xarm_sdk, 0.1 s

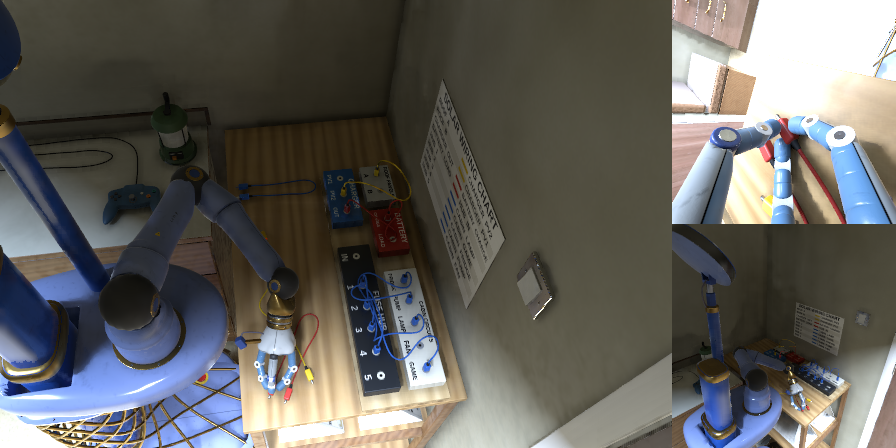R 319 -110 797, -19 -70 -69, 18 67 -72, 13, tips 0 -13 147, 14 6 147, -14 6 147. Base. Camera 350 -536 2098, 12 55 -83, 99 -15 4
arm.set_servo_cartesian([319.3, -110.3, 797.1, -133.6, -0.1, 164.8])
arm.set_gripper_position(76)
arm.move_thumb(0.0, -12.6, 146.5)
arm.move_index(13.8, 5.8, 147.0)
arm.move_middle(-14.2, 6.3, 146.5)
base.move(0.0, 0.0, 0.0)

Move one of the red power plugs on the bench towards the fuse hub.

arm.set_servo_cartesian([319.3, -110.4, 798.7, -133.7, -0.2, 164.7])
arm.set_gripper_position(0)
arm.move_thumb(0.0, -7.4, 143.0)
arm.move_index(2.3, 1.8, 141.0)
arm.move_middle(-2.1, 1.2, 141.6)
base.move(0.1, 0.0, 0.0)
